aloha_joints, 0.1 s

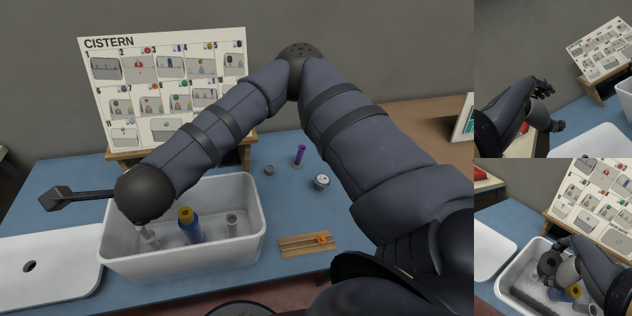R joints 94 14 -99 125 49 -89 130, 415 63 251, 4 29 -95, 99 -15 0, 48, tips 15 13 124, 24 77 126, 6 77 125, -10 42 56, -22 41 51. L joints -52 62 65 125 -70 39 160, 429 382 364, 47 -36 -81, -77 28 -57, 65, tips 15 -6 124, 21 -86 126, 4 -87 126, -13 -87 122, -27 -87 110. Torso joints 701. Base. Head -26 49. Camera 120 -33 669, 59 -28 -76, -44 -90 0
[-0.899, 1.086, 1.129, 2.185, -1.227, 0.685, 2.799, 0.68, 0.015, -0.006, 0.124, 0.021, -0.086, 0.126, 0.004, -0.087, 0.126, -0.013, -0.087, 0.122, -0.027, -0.087, 0.110, 1.642, 0.244, -1.728, 2.190, 0.854, -1.546, 2.263, 0.51, 0.015, 0.013, 0.124, 0.024, 0.077, 0.126, 0.006, 0.077, 0.125, -0.010, 0.042, 0.056, -0.022, 0.041, 0.051, 0.701, 0.000, 0.000, 0.000, -0.452, 0.861]

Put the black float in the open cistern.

[-0.900, 1.086, 1.130, 2.187, -1.228, 0.685, 2.801, 0.68, 0.015, -0.006, 0.124, 0.021, -0.086, 0.126, 0.004, -0.087, 0.126, -0.013, -0.087, 0.122, -0.027, -0.089, 0.109, 1.591, 0.204, -1.784, 2.156, 0.749, -1.491, 2.282, 0.35, 0.016, 0.032, 0.121, 0.023, 0.067, 0.124, 0.006, 0.068, 0.123, -0.011, 0.042, 0.056, -0.021, 0.041, 0.051, 0.701, 0.000, 0.000, 0.001, -0.449, 0.861]
